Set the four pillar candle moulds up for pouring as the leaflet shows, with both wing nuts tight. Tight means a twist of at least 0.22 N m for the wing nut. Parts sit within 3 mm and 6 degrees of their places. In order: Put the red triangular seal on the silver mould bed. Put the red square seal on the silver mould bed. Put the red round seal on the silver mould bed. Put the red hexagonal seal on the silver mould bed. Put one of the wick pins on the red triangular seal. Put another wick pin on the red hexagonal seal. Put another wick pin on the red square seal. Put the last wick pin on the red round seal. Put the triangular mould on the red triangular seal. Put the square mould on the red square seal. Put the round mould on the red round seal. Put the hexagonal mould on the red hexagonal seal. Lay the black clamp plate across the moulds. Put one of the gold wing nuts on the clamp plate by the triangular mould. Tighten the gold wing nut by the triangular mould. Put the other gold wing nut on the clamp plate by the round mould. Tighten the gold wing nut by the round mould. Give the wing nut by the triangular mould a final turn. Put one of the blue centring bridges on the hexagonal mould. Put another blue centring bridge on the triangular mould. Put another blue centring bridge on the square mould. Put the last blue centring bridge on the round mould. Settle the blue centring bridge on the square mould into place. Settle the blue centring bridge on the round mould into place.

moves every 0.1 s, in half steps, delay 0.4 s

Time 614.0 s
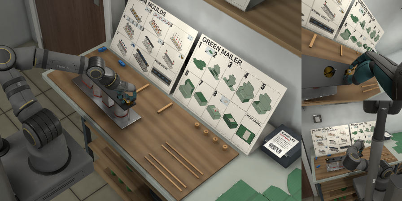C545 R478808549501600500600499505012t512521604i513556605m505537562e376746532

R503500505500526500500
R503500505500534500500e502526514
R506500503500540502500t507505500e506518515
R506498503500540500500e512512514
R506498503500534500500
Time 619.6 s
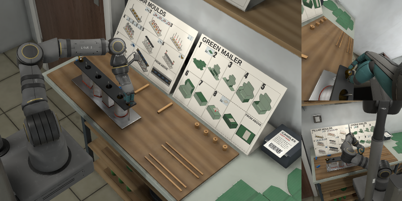C545 R479808549500600501532500405008t504524603i514553604m506537561e396752545

hold
R504500501500494502500t509499501
R504500501499482504500t509498501i499504501m500500501
R504498499499470504500t509496501i499506501
R504496499500464502500t509495501i499507501
R504492499500464500500t508495501i499507501
R504488501500470500500t509496501i499505500
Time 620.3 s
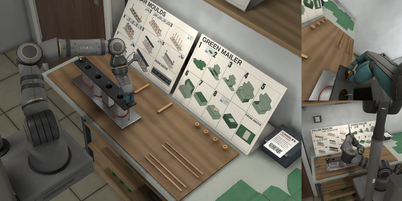C545 R479808549501600501534500406009t504524603i514553604m506537561e395751545

R504482501500478500500t508497501i499501500
R504478501t508498500
R504470501i500499500
R504464503500496500500t507501500
R494456511500488500500t505503500
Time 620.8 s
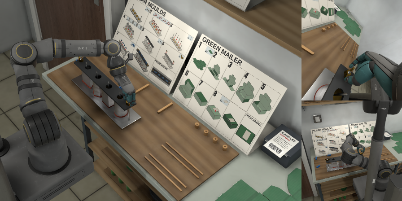C545 R479807549499600500554500416018t510518604i513561605m506537562e391748542

R482450521500474500500t498502500
R470452536500456500500t496502500
R462458546500442500500
R457472552500430500500
R455484551500424500500t499500500
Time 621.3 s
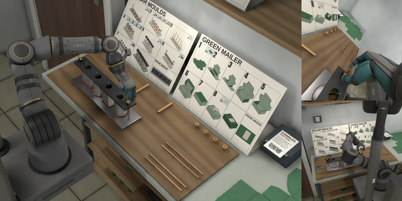C545 R479801550500600500559500420019t518517605i513560605m506537562e389745539

R457492550500422500500
R460498548500420500500
R462500546500420500500
R462502544500420500500
R463502542500420500500
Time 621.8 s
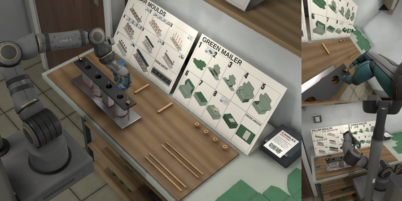C545 R471794559500600500587500451017t513519605i513560605m506537562e379738529

R465502543500420500500
R465500541500420500500
R467500541500420500500
R467500539500420500500
R467500539500420500500
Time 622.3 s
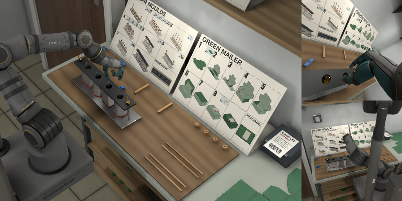C545 R463794569500600500600500503017t513519605i513560605m506537562e378729516

R467500539500420500500
R467500539502420502500
R467502539502420502500
R467502539502420502500
R469500540502420500500
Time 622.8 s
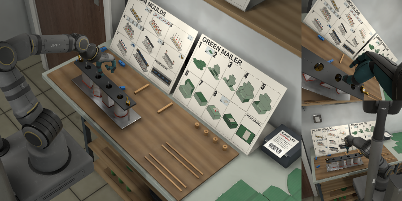C545 R456794577501600499584500554017t513519605i513560605m506537562e390717505

R469496541502420500500
R469492541502420500500
R467494541502420500500
R465498543502418502500e493516558
R464500545504418503500e482522570
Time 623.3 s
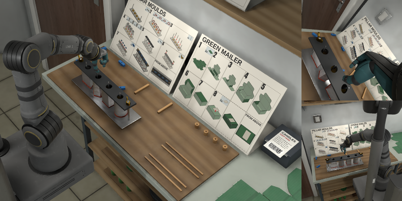C545 R449796584500600498544501590017t513519605i513560605m506537562e410711499

R462500546504418503500e476530581
R462500546504418503500e478536586
R462500546502418500500e479546590
R462502546502418500500e483554592
R460502548502418500500e487562591
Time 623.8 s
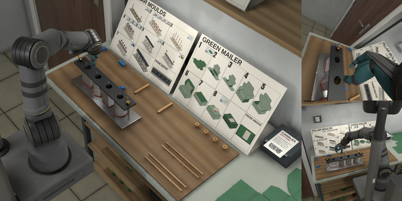C545 R443795592501600498491502600017t513519605i513560605m506537562e409714509

R457506550502420502500e491570590
R455518551500424502500e498576587
R457530550500430502500e500580583
R463540542500442502500e505576570
R470544534500454502500e505568556
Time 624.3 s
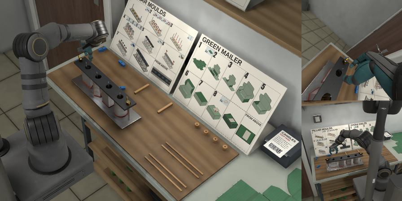C545 R435795602501600500440501580017t513519605i513560605m506537562e406725527

R480534521
R490520511502486500500
hold
hold
hold
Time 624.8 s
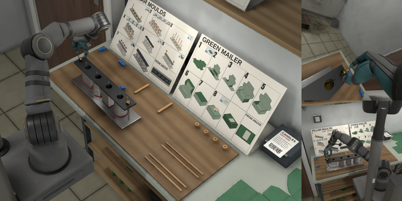C545 R427801611501600500413501549017t513519605i513560605m506537562e406739540

hold
hold
hold
R503498496
hold
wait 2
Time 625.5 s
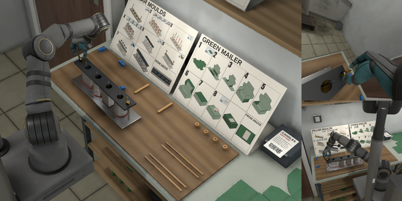C545 R426803612501600501411500545017t513519605i513560605m506537562e406740541

R502498498500490500500t500503500i500497500
R502498498500480502500t500505499i501495499
R502498498500470502500t501518495i502483495m500500498
R502500498498466502500t500504499i500496499m500500501
R502500500498466502500t501513497i502488497m500500499e515540523
R502502500500468502500t499492503i499508503m500500501
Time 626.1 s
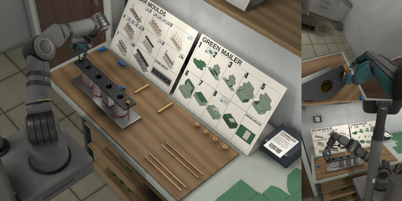C545 R426803612500600501409500542014t513521604i513558605m506537562e407740541

R500508500500476500500t499493502
R500514498
R503518496500494500500
R502522498t500498500
R502520498
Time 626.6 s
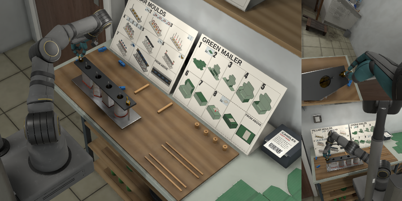C545 R426803612500600500402500521006t513526604i514553605m506537562e410746545

R500516498500502500500
R500510498500516500500
R500506500500530500500
R500502500500544500500
R500500498500548500500
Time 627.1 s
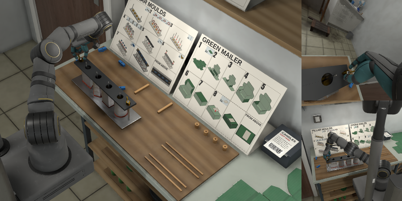C545 R426807612500600500402500519012t513522604i513556606m506537562e410748546

R500498498500550500500
R500498498500552500500
R500498498500552500500
R498498498500552500500
R498498498500552500500t503501500
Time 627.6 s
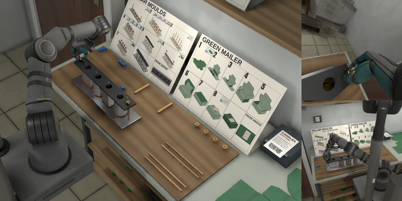C545 R426808612500600500410500543012t512522604i513557606m506537562e405744543

R498498498500552500500
R498498498500552500500t505502500
R498498500500552500500t507502500
R498498500502552500500t508502500
R498498500500552500500t509503500i499500499
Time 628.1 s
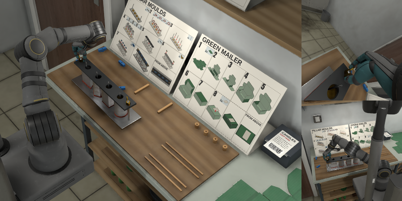C545 R426808612500600500430500572013t508521604i513557606m506537562e398739538

R500498500500552500500t510503500
R498498500500554500500t511504500i498500499
R498498500502552500500t511504500
R498498500502552500500t507506499i500497499
R500498500500550500500t505512497i501490498m500500498e472492475
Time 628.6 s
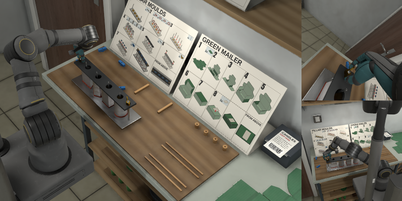C545 R426808612499600500459500591014t508521604i513557605m506537562e391736534

R500498500500550500500t505518495i502484496m500500497
R500498502500548500500t507519495i502483495
R500498500500546498500t508517496i502485495m500500497
R500498500500544498500t508510498i500490497
R500498500500544500500t508505500i499494498m500500497
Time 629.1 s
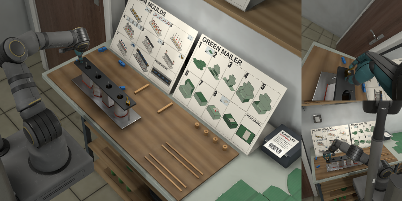C545 R426808612499600500491500600011t506523603i514556605m506537560e385734529

R502498500500542500500t508500501i499496499
R502498498500540500500t508498501i499498499m500500497
R502498498500538498500t508497501i499500500
R502498498500538498500t508497501i498501500m499500500
R502498498500538498500t508496502m500500502
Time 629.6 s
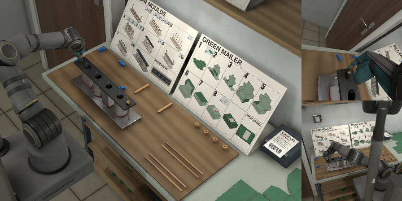C545 R425808613499600500520500598004t505529602i514554605m506537556e379737527

R502498498500536500500i498502500m500500503
R502498498500536500500t509496502m500500503
R502498498500534500500t509498502i498500500m500500503
R504498499500534498500t511498502
R502498498500532498500t510498502m500500502
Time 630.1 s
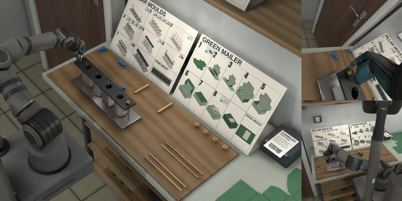C545 R425808613500600500543500590006t503527602i515555605m505537556e372743526

R502500498500532498500
R503500496500532500500i498501500
R505500497500534500500m500500501e487530504
R505500497500534500500e491524505
R505500497500534500500t513497502e495516503
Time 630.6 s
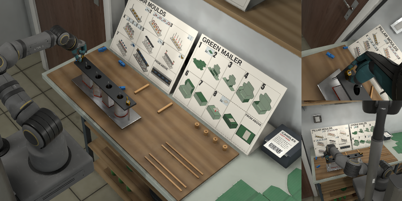C545 R425808613500600501560500580006t500527602i515555605m505537560e368749526

R505500497500532500500
R505500497498532500500e499514506
R505500497498532498500e501512508
R503500496
R503500496500518498500
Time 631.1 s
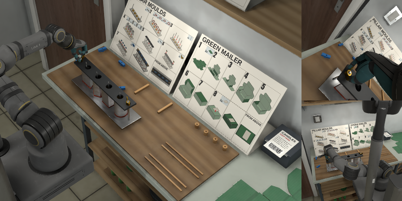C545 R425808614500600501575500566006t499527602i516555605m505537561e366753527

R503500496500510500500
hold
hold
R503500496498492500500t511498502i498502500
R503500496498480500500t511496502m500500501
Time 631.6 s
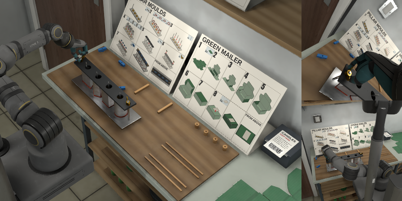C545 R426808614500600501583499556006t499527602i516554605m505537561e367754528

R503498496500470500500t510494502i498504500
R501498496500464498500t510492502i498505500m500500501
R500494498500466498500t510492502i497506500m500500501
R500488498500470498500t512492502i497506500
R502480498500480500500t514491502i497507500
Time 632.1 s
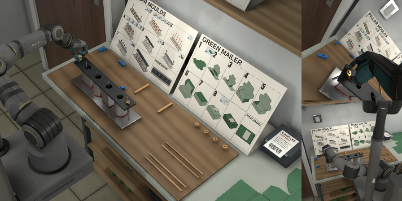C545 R426808613500600501578500563007t501526602i515555605m505537561e368751527

R502474498t516491502
R502466498t516492502i497506501
R500460498t518494501
R500468498t518497501i497503500
Rt501502500i500498500
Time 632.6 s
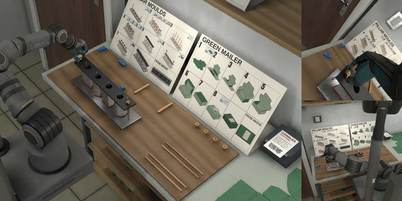C545 R426807613500600500564500577016t506519603i514559605m505537562e371743525

Rt492504500i501497500
Ri501497500
R502498498t494503500
hold
hold
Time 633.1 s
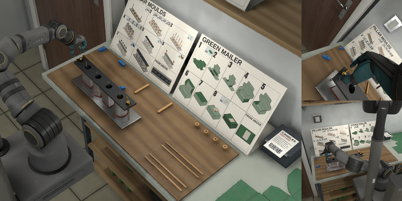C545 R426801613500600501564499577022t519515605i512562606m505537562e371742525

Rt499498500i501504500m500500503
Rt499489501i502513501m499502517
Rt500479500i504521500m498519535
Rt500475498i505521499m500546538
Rt500481497i505514498m501546525
Rt500489498i504509498m502536509
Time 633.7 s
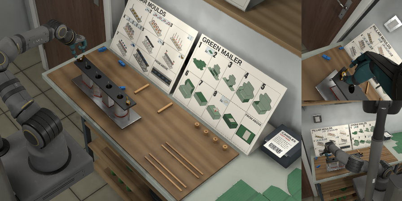C545 R426801613500600501564499577023t513515605i513565606m505536567e371742524

Rm501517501
Rm500508500
hold
hold
R500482510500498500500t500505501i500491501m500495499
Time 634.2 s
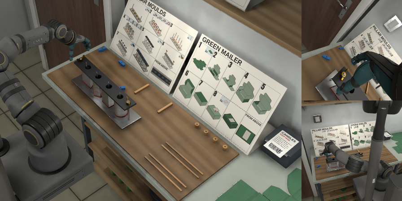C545 R426801613500600501564499577081t512490603i520588604m505587606e371742524

R496466524500492500500t500511501i500486501m500489499
R492452547500484500500t500513501i500486501m500489500
R487452567500474500500t500513500i500489500m500487500
R484472585500466500500t500512500i500488500m500487500
R483502592500460500500t500512500i500489500m500488500
R484544585500462500500t500513500i500488500m500488500
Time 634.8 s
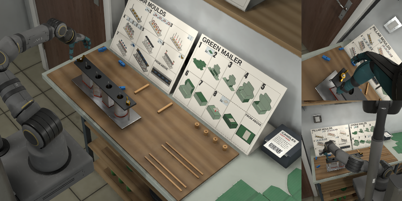C545 R425799615500600501563499578071t513497604i520578605m505582605e373741526

R486580571500468500500t500511500i500495500m500489500
R490608551500478502500t500505500i500495500m500495500
R494624536502486502500t500503500m500496500
R496624524502492502500t500502499i500496499
R497618516502494500500t501514497i499492498m500493498
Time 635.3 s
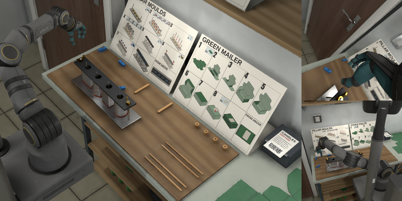C545 R422798631501600500543500590035t513515605i520561606m505564605e382745536

R498596512t500503500i500498500m500499500
R499576508t501511497i500495499m500495498
R501548506t499494501i501504501m500502501
hold
hold
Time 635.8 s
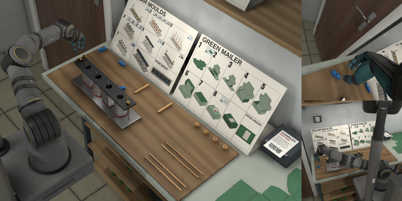C545 R420820638500600499535500594018t513525603i519554604m505556604e385755542

Rt500497501
hold
hold
R501506496500498502500
R501514496
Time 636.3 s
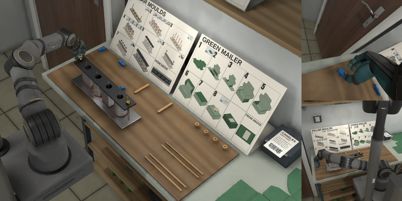C545 R420828639500600500535500594024t512521604i520557605m505557605e386758544

R501522496
R501526496
R500524498
R502518498
R502512500
hold
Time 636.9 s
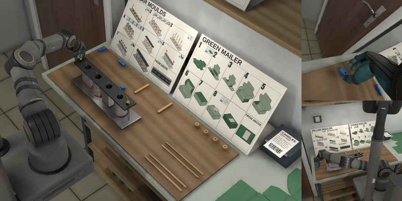C545 R420831639500600500534500594024t512521605i520557605m505557605e386758544

hold
hold
hold
Rt500506500i500495500m500495500
hold
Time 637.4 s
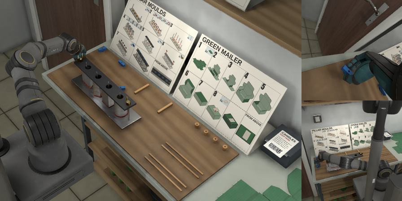C545 R420834639500600500534500594024t512521605i520557605m505557605e387760545

Ri500495500m500495500
Rt500505500i500494500m500495500
Rt500504500i500495500m500495500
Rt500504500i500494500m500495500
Rt500502499i499498499m500499499
Rt501507498i499497499m500498499
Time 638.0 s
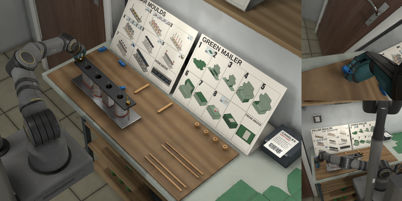C545 R420834639500600500534500594012t513527605i520552606m505552605e387760545

Rt501509497m500498498
Ri499496499m500497499
hold
hold
R500498498
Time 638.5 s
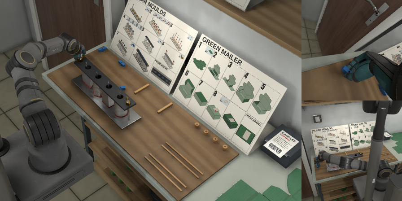C545 R420834639500600500534500594009t513528605i520549606m505550605e387760545

R500494498
R500490498
R502482498
R502478498
R502472498
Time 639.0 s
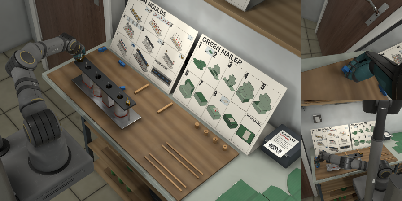C545 R420834639500600500534500594008t513529604i520550606m505550605e387760544

R502472500
R502472500
R502476500
hold
hold
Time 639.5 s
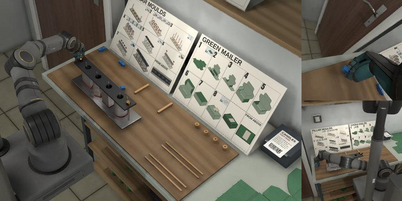C545 R420830638500600500534500594008t513529604i520550606m505550605e386758544

hold
hold
hold
R505478493500502500500
R509456485500504500500
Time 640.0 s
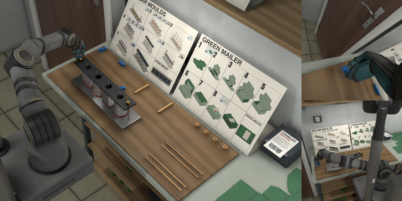C545 R420827639500600500534500594008t513529604i520550606m505550605e386757543

R512426476500506500500
R518404466500508500500
R526390452502512500500
R533388435502518500500
R542402416502526500500
R551420399502532500500
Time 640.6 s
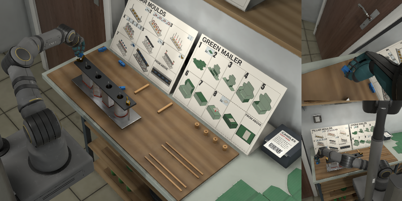C545 R421818636500600500536500593008t513529604i520550606m505550605e385751540

R559438386502540502500
R563450379502544500500
R565458375502544500500t500506498m500496498e458478436
R563464377502544500500
R560482382500540500500
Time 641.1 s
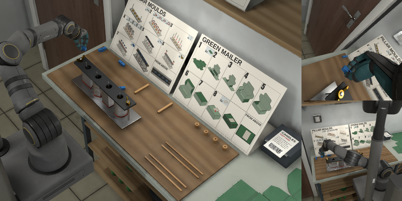C545 R429800620500600503552498586008t513529604i520550606m505550605e379738529

R554502393500534500500
R545516414500526500500
R535520435500518498500
R525514460
hold
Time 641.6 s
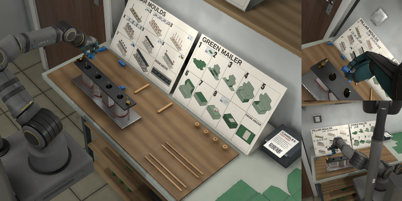C545 R440794597500600504573497568008t512528604i520549606m506550605e372734517

R508504491
hold
hold
hold
hold
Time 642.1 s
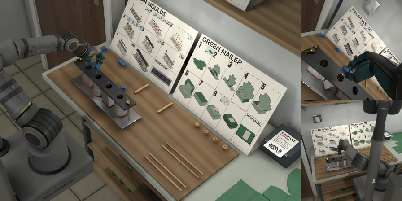C545 R445797589501600505578496562008t512528604i520549606m506550605e371734515

hold
R502502498
R504506499502502502500
R504510499502504502500
R506512499504504503500
R504514499
R504516499
R502514500502502500500
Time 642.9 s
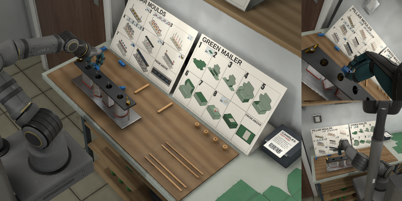C545 R445798589501600505579496562008t512528604i520549606m506550605e371734515

R502514500
R502512500
R502512498
R502512498
R504514499
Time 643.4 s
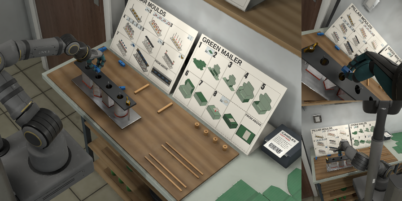C545 R445801589500600506580496560008t512528604i520549606m506550605e371734516

R504514499
R507514497
R507514495t502507499
R507514495
R507514495
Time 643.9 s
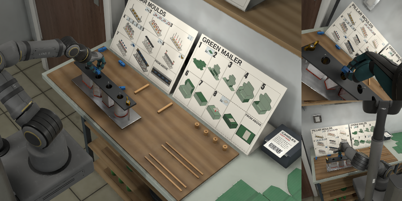C545 R445803589500600507580496560008t512528604i520549606m506550605e372734516

R507514497
R506514499
R504514499
R504514499
R502510498
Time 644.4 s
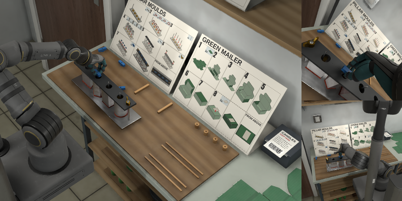C545 R446806588500600507580496560008t513528605i520549606m506549605e373733517

R502508498
hold
Rt500508497i499495498
hold
hold
